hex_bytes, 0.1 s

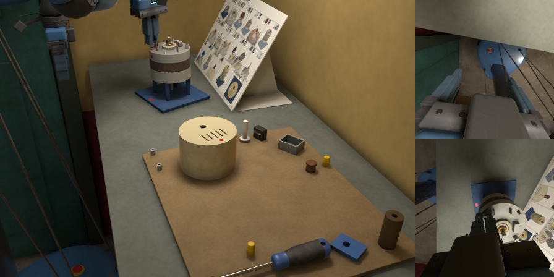R -166 376 1195, 0 100 1, 74 0 67, 9. L -404 430 1102, 0 100 0, 28 0 -96, 94. Base. Camera 1406, 0 51 86, 100 1 0

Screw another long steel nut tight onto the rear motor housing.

8018008008067E4A80FFC800800800800800800000800800800
